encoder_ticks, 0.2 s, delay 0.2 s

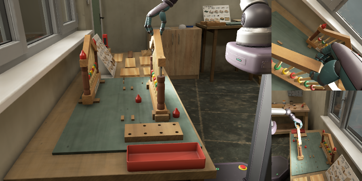R joints 100 55 99 118 112 -46 -158, 453 -162 365, 0 0 -100, 100 3 0, 24, tips 15 26 124, 20 65 125, 4 65 125, -12 65 122, -27 61 109. Torso joints 731. Base. Camera 583 987 510, -2 -94 -35, -100 3 -3
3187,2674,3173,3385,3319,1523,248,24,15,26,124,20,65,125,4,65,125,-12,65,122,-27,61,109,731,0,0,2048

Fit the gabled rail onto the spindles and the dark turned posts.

3183,2672,3154,3392,3308,1540,255,9,17,54,114,20,47,119,5,54,121,-12,63,121,-27,61,109,731,0,0,2048
